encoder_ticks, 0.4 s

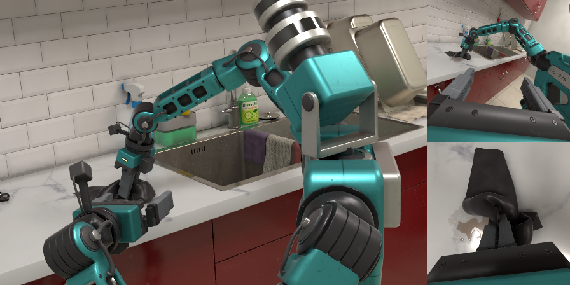R joints -45 132 17 81 -64 44 32, 550 -464 871, 35 -11 -93, -35 -94 -2, 9. L joints 36 23 -2 115 -64 87 -27, 364 87 1059, -16 -99 -7, -98 15 9, 94. Torso joints 84. Camera 74 1079 1451, 15 -95 -28, -99 -14 -6
1536,3545,2239,2972,1322,2550,2414,9,2456,2310,2020,3358,1318,3033,1737,94,84

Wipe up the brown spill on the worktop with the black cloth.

1532,3588,2231,3007,1316,2533,2475,5,2458,2310,2018,3356,1317,3033,1737,94,84
